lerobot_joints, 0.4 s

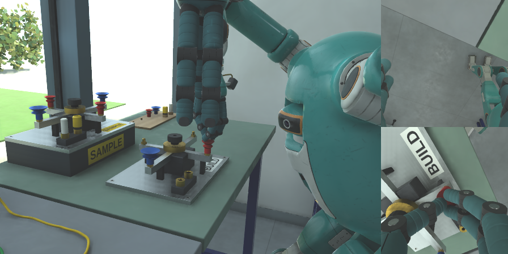R joints 150 31 -101 104 123 -65 -40, 370 83 933, 0 1 -100, -67 75 1, 0, tips 0 -6 143, 12 7 146, -12 6 146. L joints 45 130 -9 94 128 -98 101, 392 465 1088, 0 0 -100, 0 -100 0, 126, tips 0 75 145, 12 -74 147, -12 -74 147. Torso joints 384. Base. Camera 390 826 1150, 3 -96 -26, -100 -4 3
{"right_j1.pos": 150.4, "right_j2.pos": 31.2, "right_j3.pos": -100.9, "right_j4.pos": 103.6, "right_j5.pos": 122.7, "right_j6.pos": -65.4, "right_j7.pos": -40.5, "right_grip.pos": 0, "right_thumb_x.pos": 0.0, "right_thumb_y.pos": -5.6, "right_thumb_z.pos": 143.1, "right_index_x.pos": 11.5, "right_index_y.pos": 7.0, "right_index_z.pos": 145.7, "right_middle_x.pos": -11.5, "right_middle_y.pos": 5.6, "right_middle_z.pos": 146.0, "left_j1.pos": 45.1, "left_j2.pos": 129.6, "left_j3.pos": -8.7, "left_j4.pos": 94.4, "left_j5.pos": 127.7, "left_j6.pos": -97.5, "left_j7.pos": 100.7, "left_grip.pos": 100, "left_thumb_x.pos": 0.0, "left_thumb_y.pos": 75.1, "left_thumb_z.pos": 145.4, "left_index_x.pos": 11.5, "left_index_y.pos": -74.1, "left_index_z.pos": 146.5, "left_middle_x.pos": -11.5, "left_middle_y.pos": -74.1, "left_middle_z.pos": 146.5, "t1.pos": 384.0, "forward.pos": 0.0, "left.pos": 0.0, "turn_left.pos": 0.0}

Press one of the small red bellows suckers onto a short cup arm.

{"right_j1.pos": 150.4, "right_j2.pos": 31.3, "right_j3.pos": -100.8, "right_j4.pos": 103.5, "right_j5.pos": 122.8, "right_j6.pos": -65.6, "right_j7.pos": -40.6, "right_grip.pos": 33, "right_thumb_x.pos": 0.0, "right_thumb_y.pos": -29.8, "right_thumb_z.pos": 145.2, "right_index_x.pos": 11.5, "right_index_y.pos": 29.3, "right_index_z.pos": 147.1, "right_middle_x.pos": -11.5, "right_middle_y.pos": 29.1, "right_middle_z.pos": 147.5, "left_j1.pos": 45.1, "left_j2.pos": 129.5, "left_j3.pos": -8.7, "left_j4.pos": 94.4, "left_j5.pos": 127.7, "left_j6.pos": -97.5, "left_j7.pos": 100.8, "left_grip.pos": 100, "left_thumb_x.pos": 0.0, "left_thumb_y.pos": 75.1, "left_thumb_z.pos": 145.4, "left_index_x.pos": 11.5, "left_index_y.pos": -74.1, "left_index_z.pos": 146.5, "left_middle_x.pos": -11.5, "left_middle_y.pos": -74.1, "left_middle_z.pos": 146.5, "t1.pos": 384.3, "forward.pos": -0.1, "left.pos": 0.0, "turn_left.pos": 0.0}
